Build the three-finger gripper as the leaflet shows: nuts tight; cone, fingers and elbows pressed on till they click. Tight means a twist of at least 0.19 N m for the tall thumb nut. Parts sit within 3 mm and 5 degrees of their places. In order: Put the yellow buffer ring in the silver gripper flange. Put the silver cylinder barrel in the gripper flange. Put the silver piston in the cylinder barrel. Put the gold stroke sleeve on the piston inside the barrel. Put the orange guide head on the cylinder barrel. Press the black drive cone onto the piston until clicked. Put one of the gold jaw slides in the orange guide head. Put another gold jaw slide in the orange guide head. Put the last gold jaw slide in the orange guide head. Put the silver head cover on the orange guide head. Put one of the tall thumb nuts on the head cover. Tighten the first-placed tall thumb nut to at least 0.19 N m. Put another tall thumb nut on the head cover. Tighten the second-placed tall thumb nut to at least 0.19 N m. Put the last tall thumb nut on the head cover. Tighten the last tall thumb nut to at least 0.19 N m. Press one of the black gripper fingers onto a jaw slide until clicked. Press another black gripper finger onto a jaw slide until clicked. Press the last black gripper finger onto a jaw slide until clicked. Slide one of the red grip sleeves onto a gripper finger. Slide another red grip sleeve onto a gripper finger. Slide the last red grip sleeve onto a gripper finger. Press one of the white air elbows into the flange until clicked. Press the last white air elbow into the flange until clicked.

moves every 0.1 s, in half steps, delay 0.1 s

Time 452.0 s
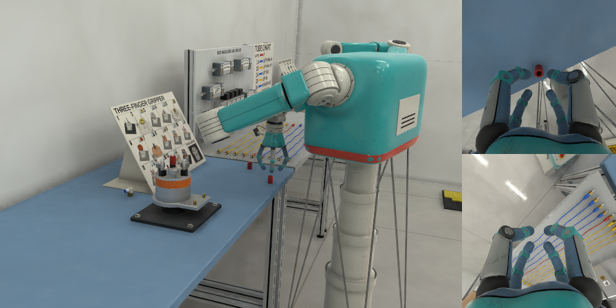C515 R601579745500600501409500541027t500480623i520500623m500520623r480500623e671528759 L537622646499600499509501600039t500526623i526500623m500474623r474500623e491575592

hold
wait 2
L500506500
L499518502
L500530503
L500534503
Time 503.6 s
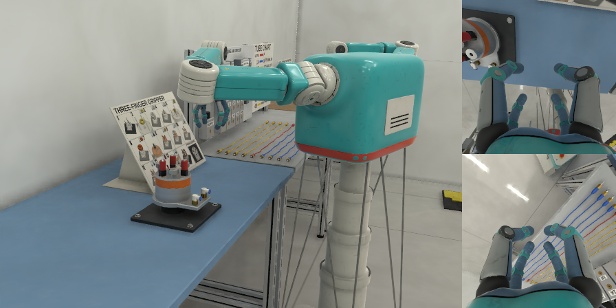C515 R607580747500600501413500549027t500480623i520500623m500520623r480500623e679529755 L486578616498600499448500586066t500539623i540500623m500460623r460500624e481538546

hold
hold
hold
hold
hold
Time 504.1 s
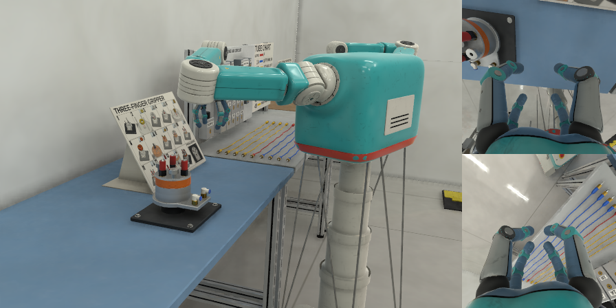C515 R607579747500600501413500549027t500480623i520500623m500520623r480500623e679529755 L486578616498600499448500586066t500539623i540500623m500460623r460500624e481538546

hold
hold
hold
hold
hold
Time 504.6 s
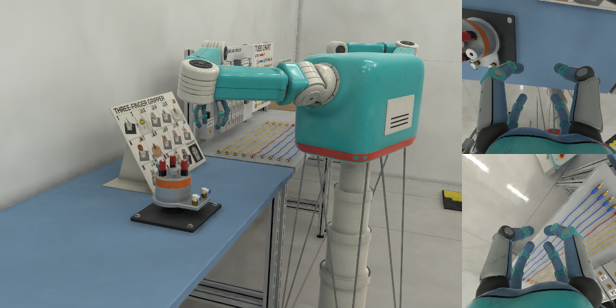C515 R607579747500600501413500549027t500480623i520500623m500520623r480500623e679529755 L486578616498600499448500586066t500539623i540500623m500460623r460500624e481538546

hold
hold
hold
hold
hold
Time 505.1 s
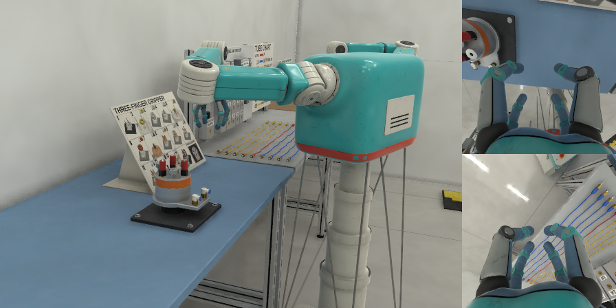C515 R607579747500600501413500549027t500480623i520500623m500520623r480500623e679529755 L486578616498600499448500586066t500539623i540500623m500460623r460500624e481538546

done
